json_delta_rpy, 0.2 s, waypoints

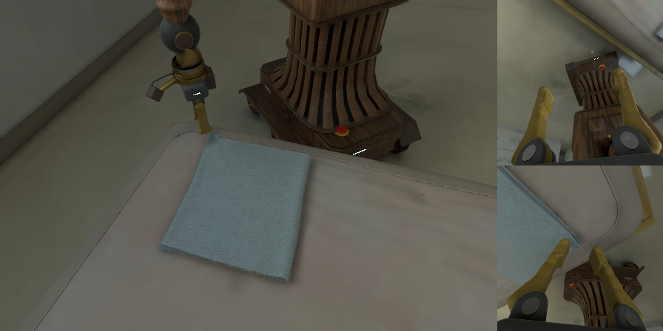R 222 -511 74, 2 3 -100, -99 12 -1, 35. L 409 51 371, 0 0 -100, 0 -100 0, 100. Camera 795 -629 567, -61 24 -75, 42 91 -5

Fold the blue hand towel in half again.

{"right": {"position": {"x": 48.9, "y": -31.9, "z": 5.5}, "rotation": {"roll": 4.1, "pitch": -1.5, "yaw": -26.7}}, "left": {"rotation": {"roll": 0.0, "pitch": -0.1, "yaw": 0.0}}}
